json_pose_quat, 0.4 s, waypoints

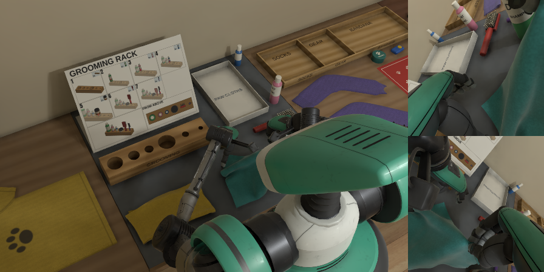R 378 -227 161, -4 -2 -100, 100 -3 -4, 0, tips 15 42 123, 20 55 126, 2 53 124, -13 48 122, -28 49 109. L 488 -131 61, 2 2 -100, -62 78 0, 96, tips 15 8 124, 21 -101 125, 4 -104 125, -13 -105 122, -28 -100 105. Base. Camera -240 456 1272, 53 -35 -77, -53 -85 3
{"right": {"position": [0.378, -0.227, 0.161], "rotation": [0.008, -0.719, -0.695, 0.023], "gripper": 0.000, "thumb": [0.015, 0.042, 0.123], "index": [0.020, 0.055, 0.126], "middle": [0.002, 0.053, 0.124], "ring": [-0.013, 0.048, 0.122], "little": [-0.028, 0.049, 0.109]}, "left": {"position": [0.488, -0.131, 0.061], "rotation": [0.014, -0.330, 0.944, 0.007], "gripper": 0.096, "thumb": [0.015, 0.008, 0.124], "index": [0.021, -0.101, 0.125], "middle": [0.004, -0.104, 0.125], "ring": [-0.013, -0.105, 0.122], "little": [-0.028, -0.100, 0.105]}, "base": [0.000, 0.000, 0.000]}

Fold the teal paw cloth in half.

{"right": {"thumb": [0.021, 0.081, 0.099], "index": [0.019, 0.030, 0.113], "middle": [0.005, 0.041, 0.118], "ring": [-0.013, 0.049, 0.122], "little": [-0.028, 0.050, 0.109]}, "left": {"position": [0.489, -0.131, 0.052], "gripper": 0.056, "thumb": [0.015, -0.015, 0.124], "index": [0.021, -0.080, 0.125], "middle": [0.004, -0.084, 0.125], "ring": [-0.013, -0.086, 0.122], "little": [-0.028, -0.082, 0.109]}}
